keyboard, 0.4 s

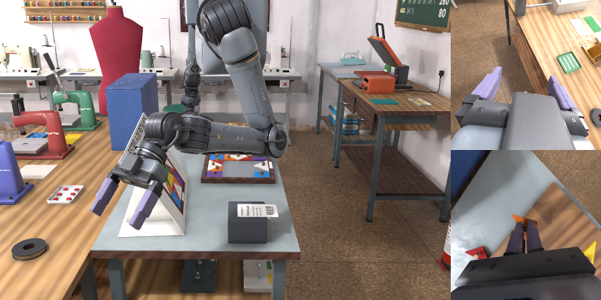R -188 567 2082, -12 96 25, 65 -11 75, 11. L -213 394 714, -40 64 -65, -85 0 52, 94. Base. Camera 1489, 0 34 94, 100 0 0

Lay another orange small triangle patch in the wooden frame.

R> d28 s104 k3 q13 x11
